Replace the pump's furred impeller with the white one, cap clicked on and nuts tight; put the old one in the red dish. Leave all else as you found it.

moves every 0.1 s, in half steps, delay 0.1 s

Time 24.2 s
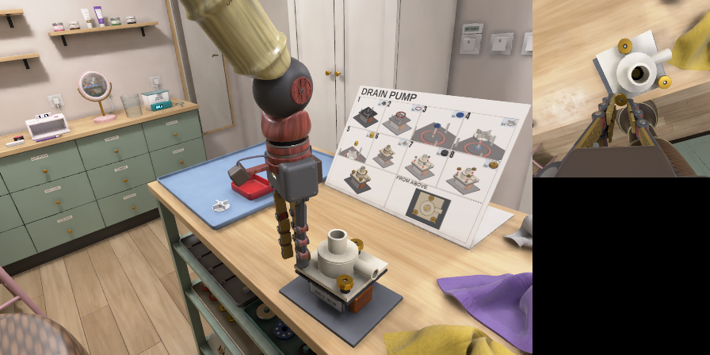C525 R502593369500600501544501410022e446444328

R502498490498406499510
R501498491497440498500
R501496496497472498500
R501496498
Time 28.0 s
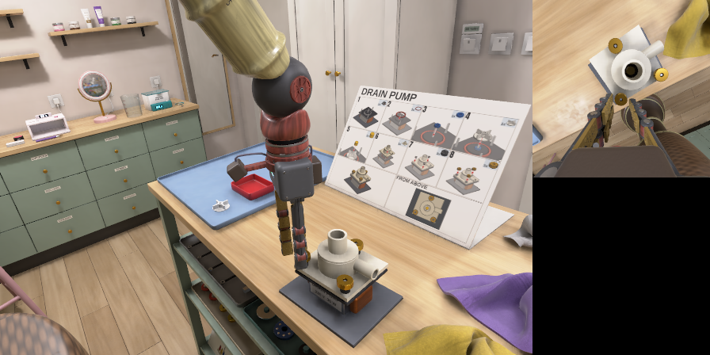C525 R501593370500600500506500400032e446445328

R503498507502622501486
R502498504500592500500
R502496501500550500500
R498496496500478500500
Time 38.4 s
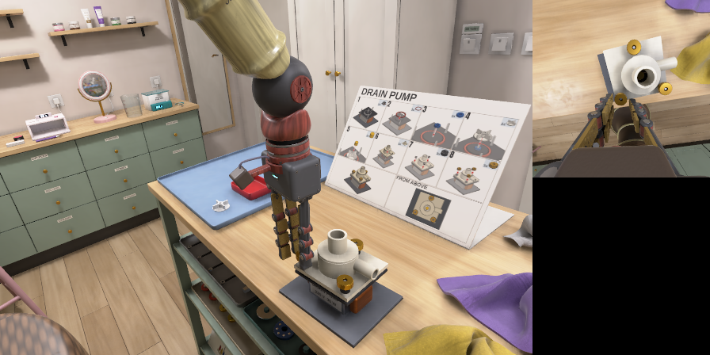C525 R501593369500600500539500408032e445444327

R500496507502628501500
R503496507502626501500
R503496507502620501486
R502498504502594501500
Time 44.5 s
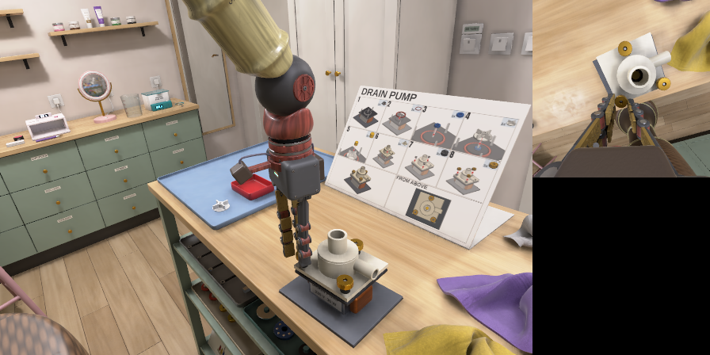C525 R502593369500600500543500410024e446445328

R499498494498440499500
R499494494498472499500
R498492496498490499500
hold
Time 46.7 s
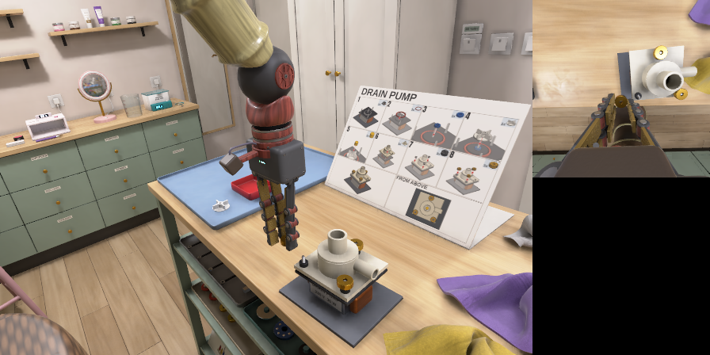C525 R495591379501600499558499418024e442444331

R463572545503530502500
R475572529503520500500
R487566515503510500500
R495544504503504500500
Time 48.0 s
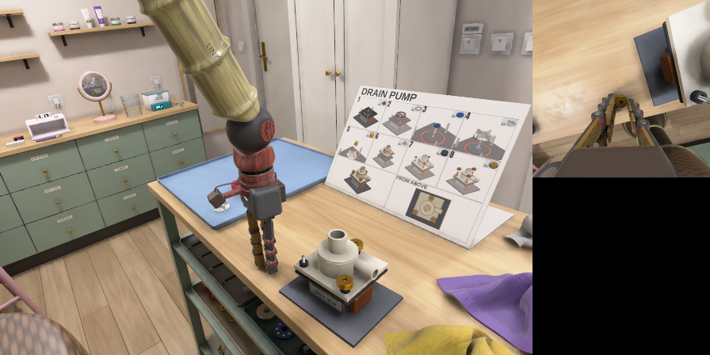C525 R487612390500600500538500408024e447456345

hold
hold
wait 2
R502478497
R508456496500502500500
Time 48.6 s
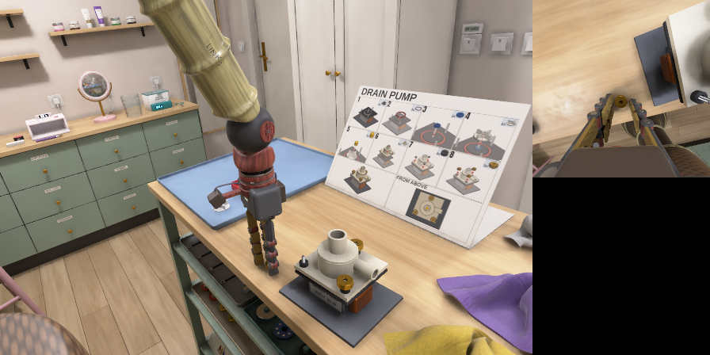C525 R487613390500600500538500408033e447456345

R520428492500506500500
R530414485500508500500
R545408481500512500500
R559412478500514500500
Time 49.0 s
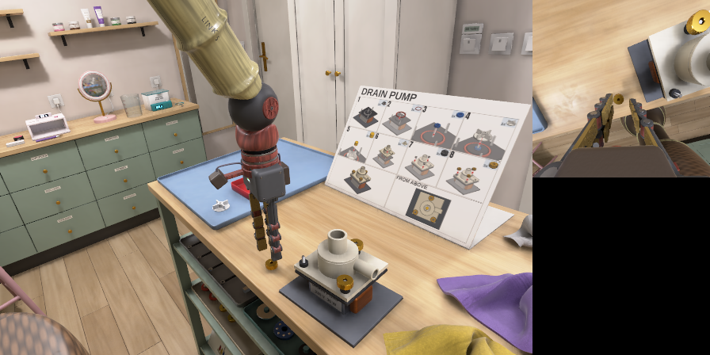C525 R490601388500600500535500407033e444450340

R570420476500518500500
R576426472500518500500
R581434471500520500500
R585444469499522502500
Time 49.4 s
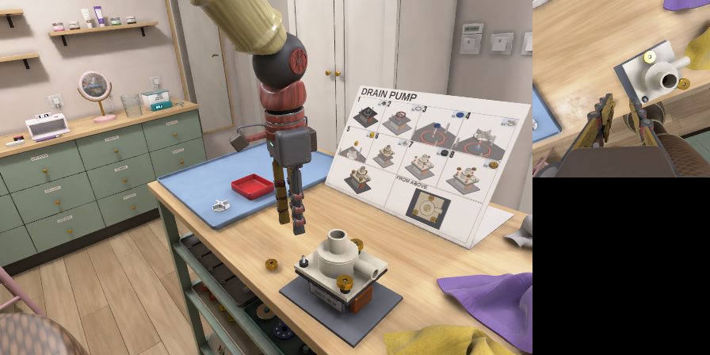C525 R504584384500600501525501403033e444444332

R591460468497524500500
R592476467498522499500
R579506470498520499500
R560530476501516498500
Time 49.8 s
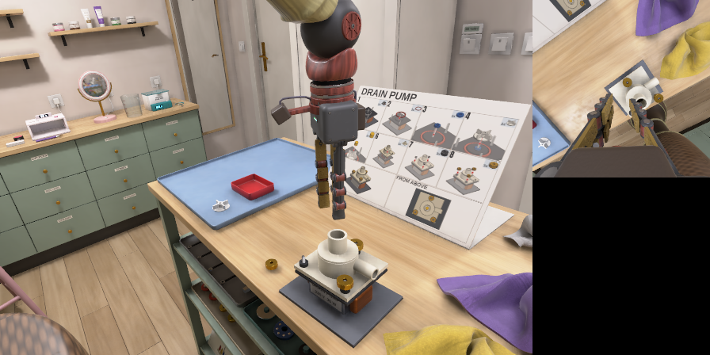C525 R519576379499600500511500401033e451445329

R532544486
R512540494500504497500
R498524499
hold
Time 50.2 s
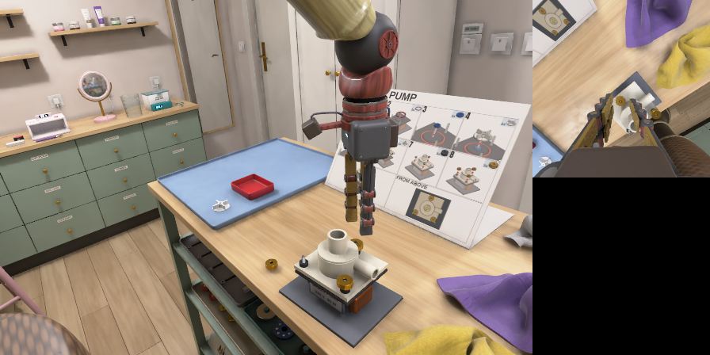C525 R530584375499600500502500400033e459451330

hold
hold
hold
hold
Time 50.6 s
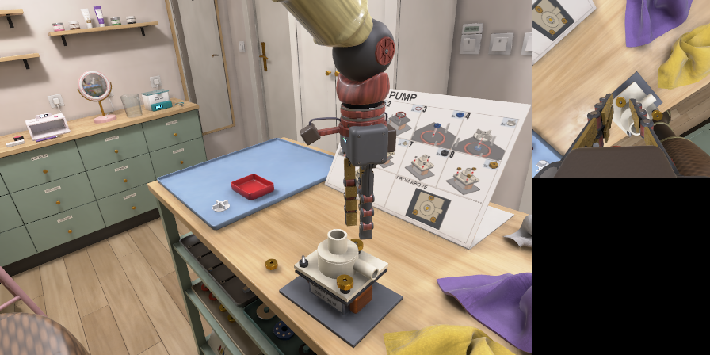C525 R530585375500600500501500400033e459451331

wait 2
R498510499
R497522500500498500500
R494532501
R496530499
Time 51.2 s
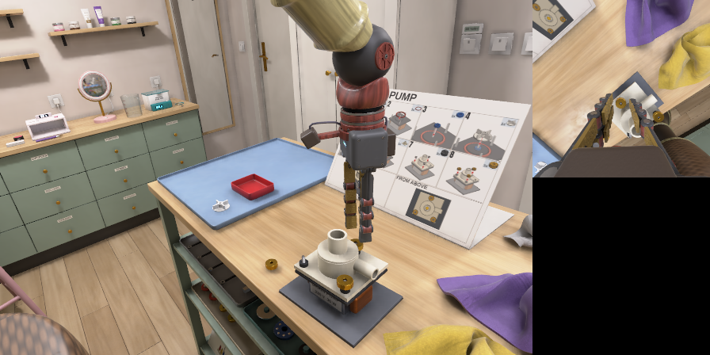C525 R530587375500600500502500400033e460452332

R495524497
R497516498
R497508498
hold
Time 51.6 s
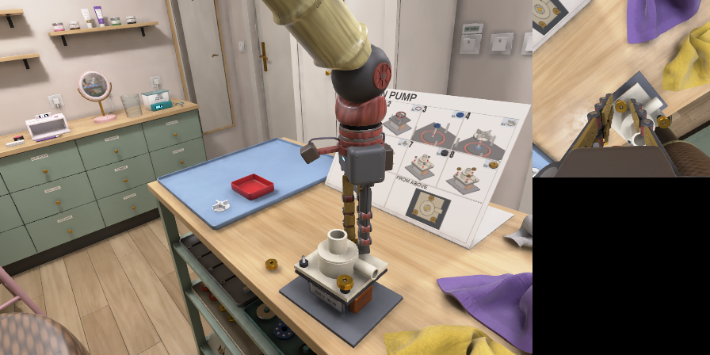C525 R530593376500600500502500400033e462455333

hold
hold
R498496499502500501477
hold
hold
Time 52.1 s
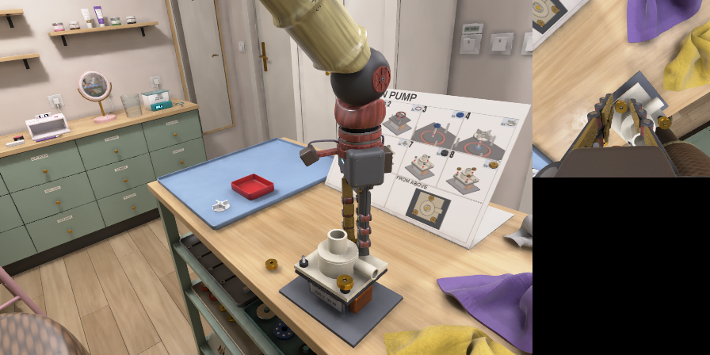C525 R529594376500600500502500400033e462455333

hold
hold
hold
hold
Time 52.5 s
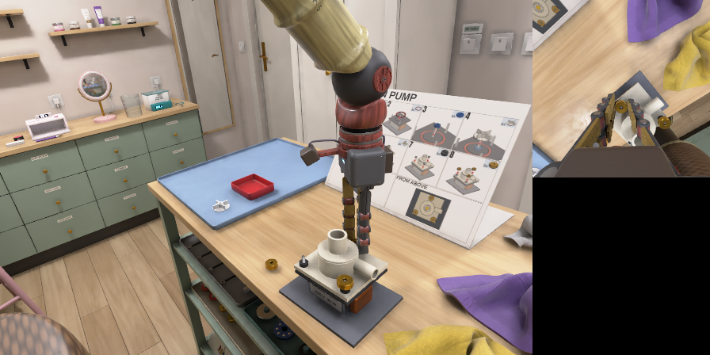C525 R529594376499600500502500400025e462455333

hold
hold
hold
R498498499500478497500
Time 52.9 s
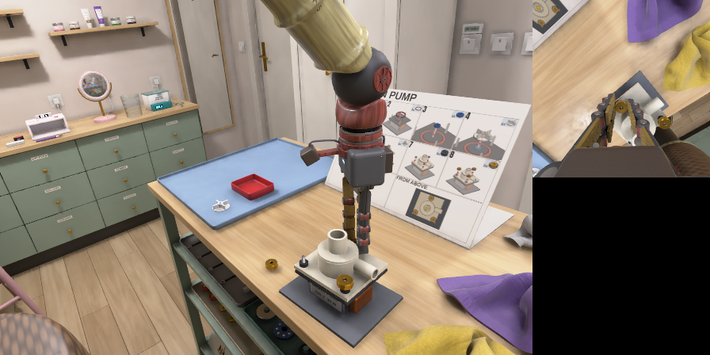C525 R529594376499600500502500400024e462455333

R499498502500436497500
R498498503498408499500
R498498503500406500500
R496498502500422500514
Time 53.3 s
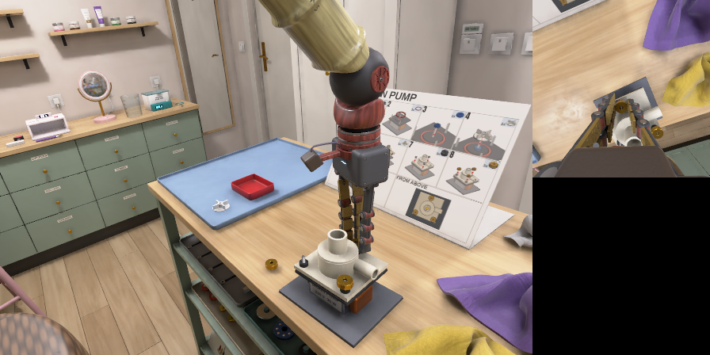C525 R529594376500600500538500407024e462455333

R496498502498442499508
R500498500500490500500
R504496498500556500500
R507496493502606501500
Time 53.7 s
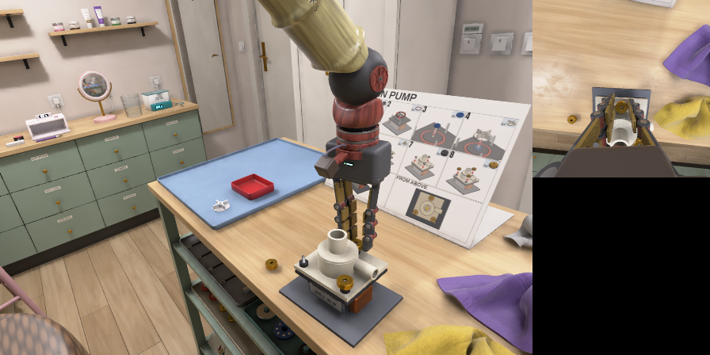C525 R529594377500600500569500428028e462455334

R505496489502626501500
R501498488502610501486
R499496492500576500500
R497496498500516500500
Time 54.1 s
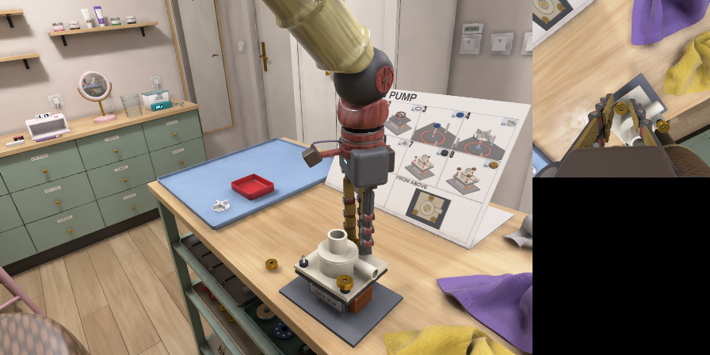C525 R530594376500600501500501400028e462455333

R498496503500448500500
R498496506498398499500
R494496508498380499492
R493496507498386499500
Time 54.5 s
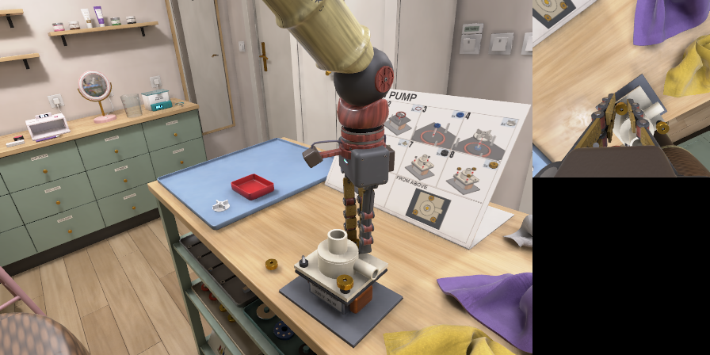C525 R530594376500600500511500401023e462455333

R492496504500404500500
R492496501500426500515
R493496500500444500509
R497496498500490500500
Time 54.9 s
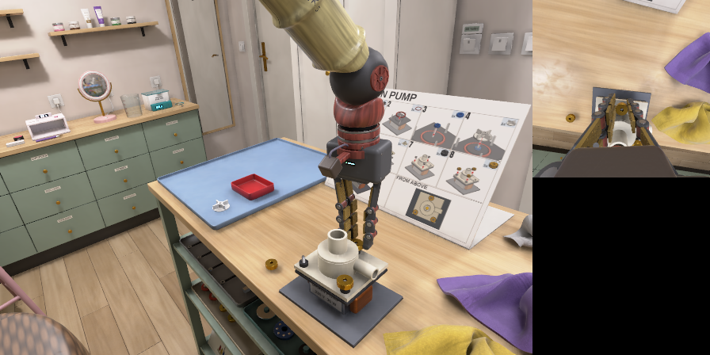C525 R529594378500600500579500438023e462455334

R502496494500554500500
R504496491502602501500
R504496488502620501500
R504498488502614501500
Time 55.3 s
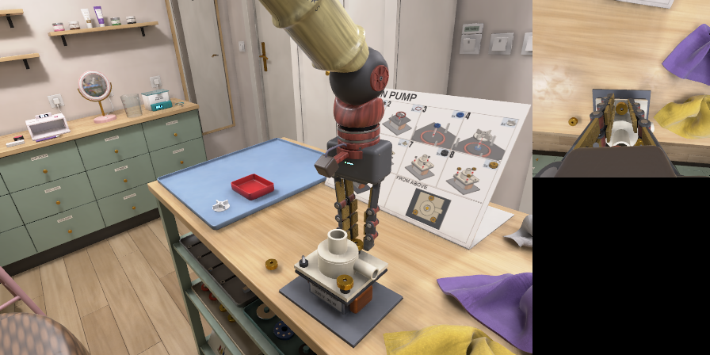C525 R530594377500600500561500421030e462455334

R501498491500596503500
R500498493500574500486
R499496494500554500500
R497496498500510500500
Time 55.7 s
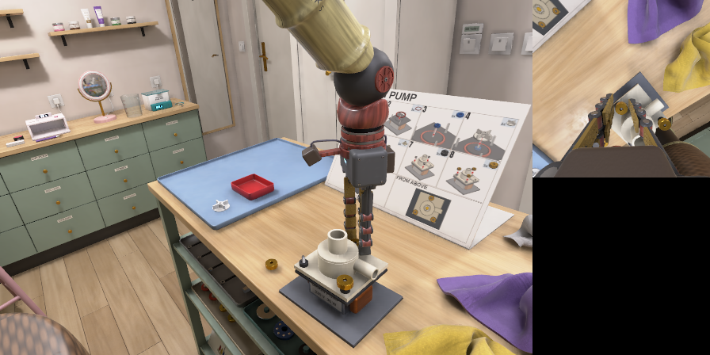C525 R530594376500600500497500400028e462455333

R498496503500446500500
R495496507498398499500
R493496507498380499500
R491496506500386500492
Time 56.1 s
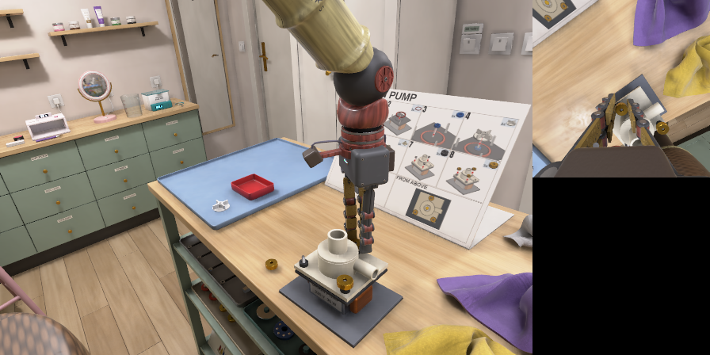C525 R530594376500600500521500402023e462455333

R490496503500402500500
R492496501499422502514
R493496500499442502509
R495496497499488502500
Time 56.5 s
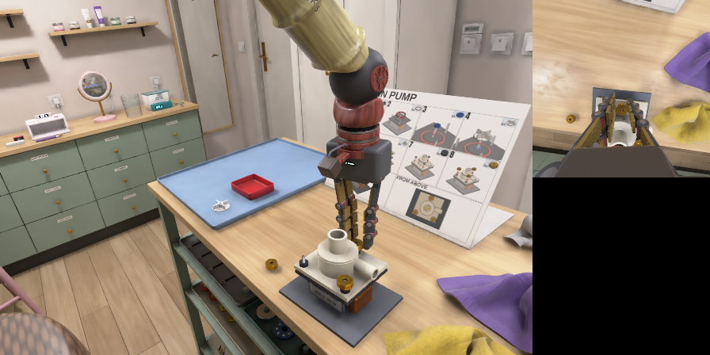C525 R529594378501600501575500433023e462455334

R500496493500552500500
R504496491502600501500
R507498490502618501500
R505498489502612501500
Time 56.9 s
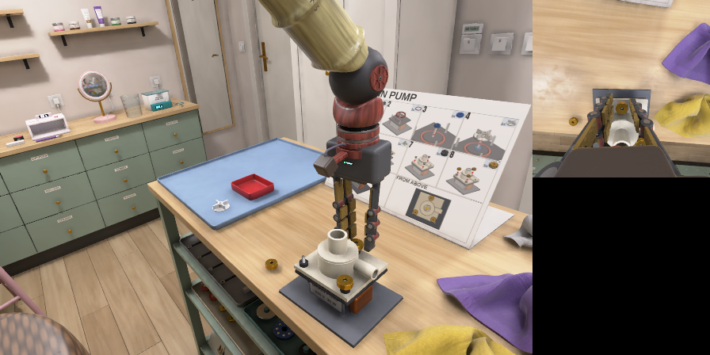C525 R529594377500600500561500421032e462455334

R502498490500596500500
R499496492500574500486
R497496493500556500500
R497496498500510500500
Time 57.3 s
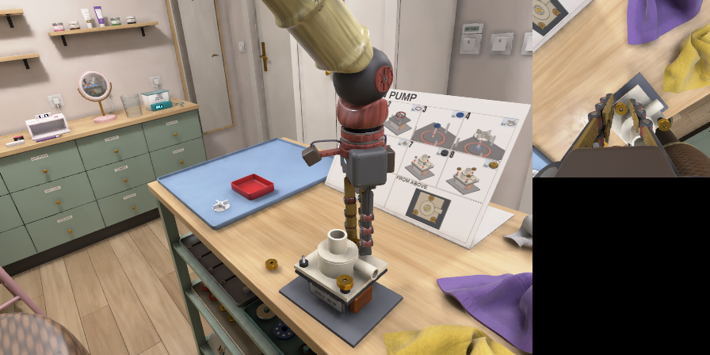C525 R530594375500600500497500400029e462455333

R498496503500446500500
R497496508500398500500
R497496508500380500493
R495496507498388499504
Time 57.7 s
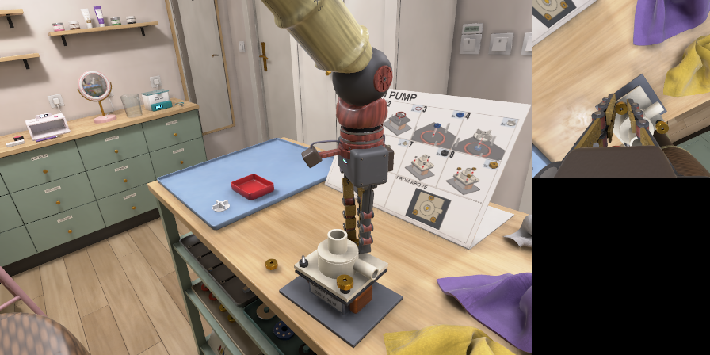C525 R530594376500600500522500402023e462455333

R494496505498404499500
R495496504500426500515
R494496501500444500509
R498498499500490500500
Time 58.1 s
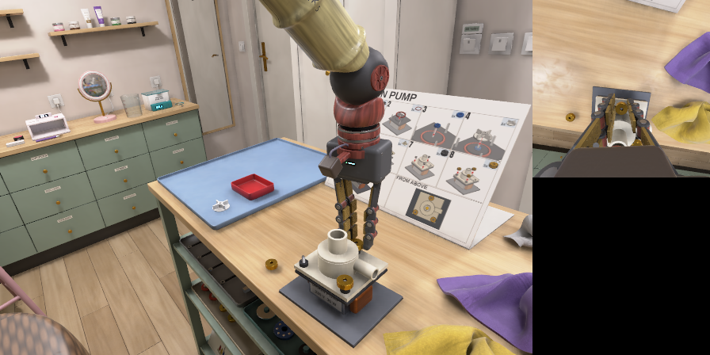C525 R529594378500600500579500438026e462455334

R502498494500554500500
R506496492500602500500
R505496489502620501500
R502496490502612501500
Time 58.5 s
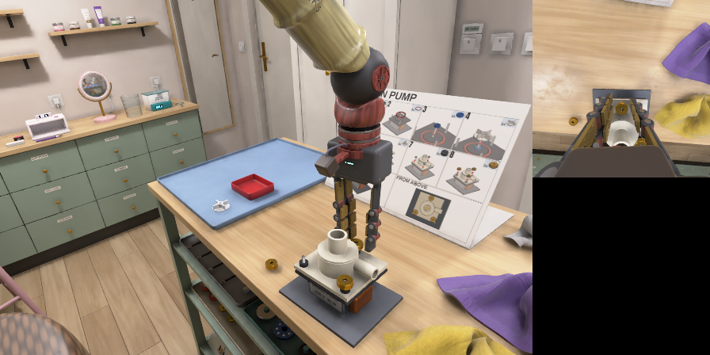C525 R530594377500600500561500421032e462455334

R500496490500596500500
R499496492500574500486
R497498493500556500500
R498498496500510500500
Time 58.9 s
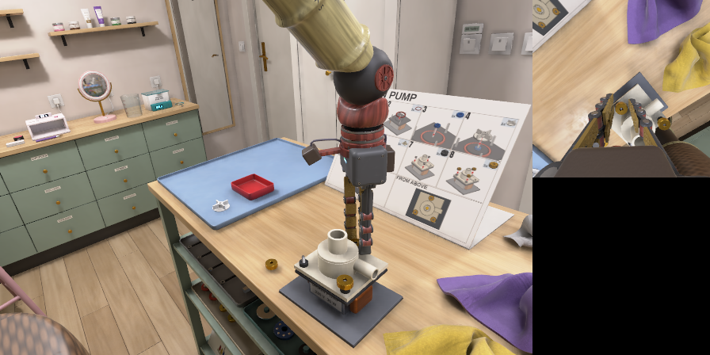C525 R530593376500600500502500400031e462455333

R499498502500446500500
R498498506500398500500
R495498507498380499493
R494498505500386497504
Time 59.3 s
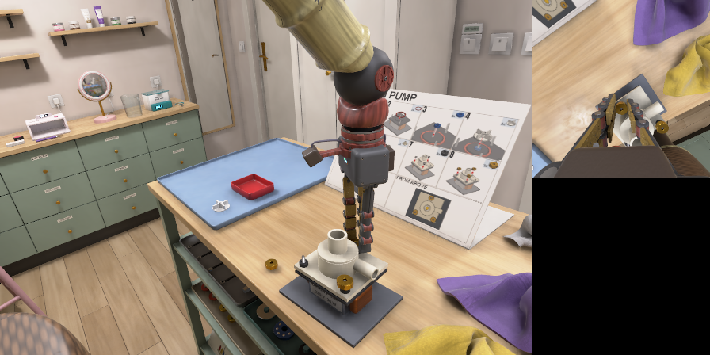C525 R530594376500600500522500402022e462455333

R494498505501404498500
R493498503500426500515
R494498501500444500510
R497496500500464500500
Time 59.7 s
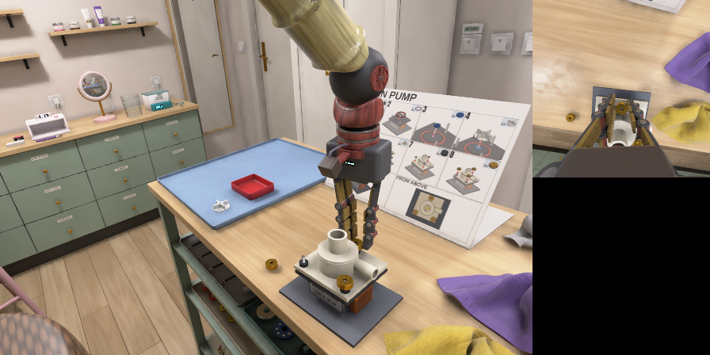C525 R529594378500600500579500438026e462455334

R498496499500484500500
hold
hold
hold
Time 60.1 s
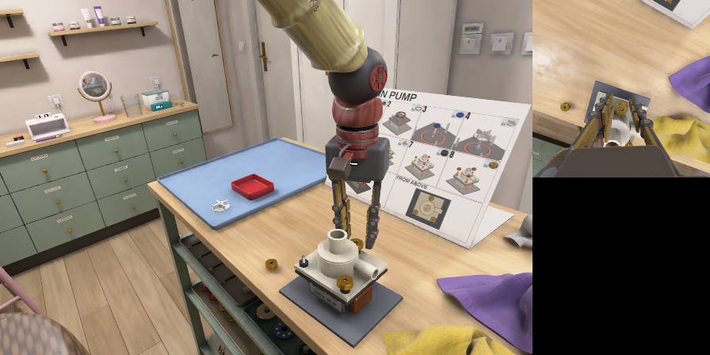C525 R529594378500600500588500452033e462455334

hold
R503496495500548500500
R506496492500594500500
R505496489502620501500
R502496490502618501500
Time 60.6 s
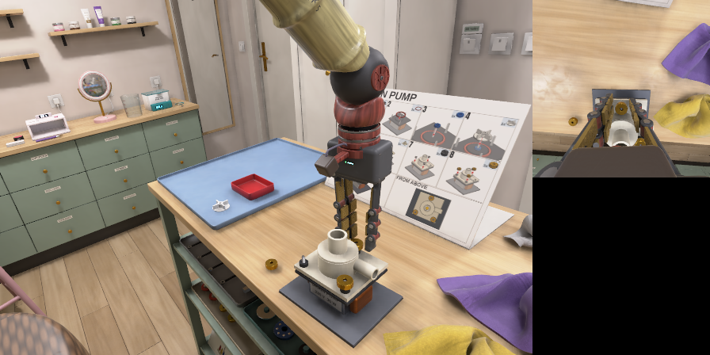C525 R530594377500600500561500421033e462455334

R502496490502604501500
R501496491500586500486
R499498494500564500500
R498498496500538500500
